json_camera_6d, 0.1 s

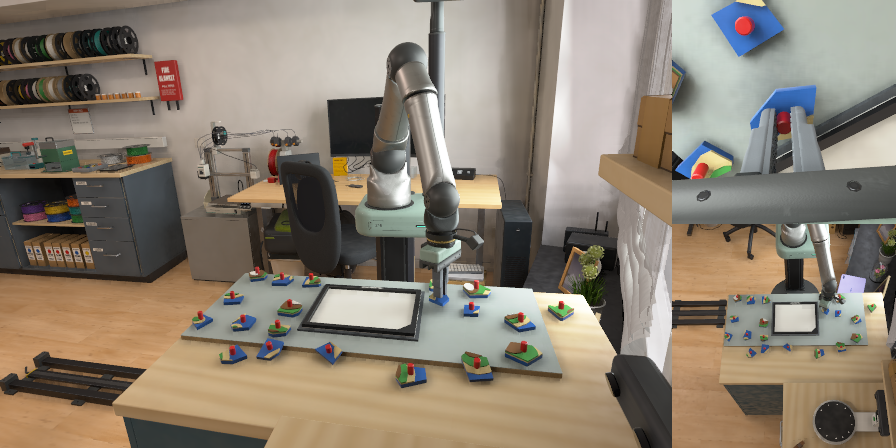R 247 158 1025, 6 95 31, -67 27 -69, 10. Base. Camera 544, -6 -95 -31
{"arm": {"position": [0.247, 0.158, 1.025], "rotation": [0.738, 0.167, -0.654, -0.672, 0.269, -0.690], "gripper": 0.010}, "base": [0.000, 0.000, 0.000]}

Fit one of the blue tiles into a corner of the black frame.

{"arm": {"position": [0.239, 0.147, 1.016], "rotation": [0.686, 0.187, -0.704, -0.726, 0.255, -0.639], "gripper": 0.000}, "base": [0.000, 0.000, 0.000]}
